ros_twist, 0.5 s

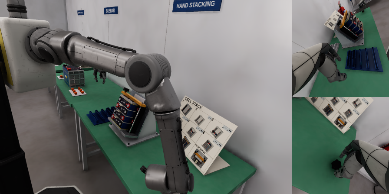R 244 -712 41, 0 0 -100, 96 -28 0, 30, tips 13 19 134, 17 84 135, 7 47 80, -11 43 71. L 601 200 252, -1 0 -100, -27 96 0, 31, tips 13 -18 134, 17 -84 135, 6 -47 80, -11 -44 72. Base. Camera -228 -896 682, 74 56 -38, 62 -78 7

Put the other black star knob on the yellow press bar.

right_twist: {linear: {x: 0.000, y: 0.001, z: -0.035}, angular: {x: 0.00, y: 0.00, z: 0.00}}
right_gripper: {position: 0.030}
right_thumb: {thumb_x: 0.000, thumb_y: 0.000, thumb_z: 0.000}
right_index: {index_x: 0.000, index_y: 0.000, index_z: 0.000}
right_middle: {middle_x: 0.000, middle_y: 0.000, middle_z: 0.000}
right_ring: {ring_x: 0.000, ring_y: 0.000, ring_z: 0.000}
left_twist: {linear: {x: 0.000, y: 0.000, z: 0.000}, angular: {x: 0.00, y: 0.00, z: 0.00}}
left_gripper: {position: 0.032}
left_thumb: {thumb_x: 0.000, thumb_y: 0.000, thumb_z: 0.000}
left_index: {index_x: 0.000, index_y: 0.000, index_z: 0.000}
left_middle: {middle_x: 0.000, middle_y: 0.000, middle_z: 0.000}
left_ring: {ring_x: 0.000, ring_y: 0.000, ring_z: 0.000}
cmd_vel: {linear: {x: 0.000, y: 0.000}, angular: {z: 0.000}}
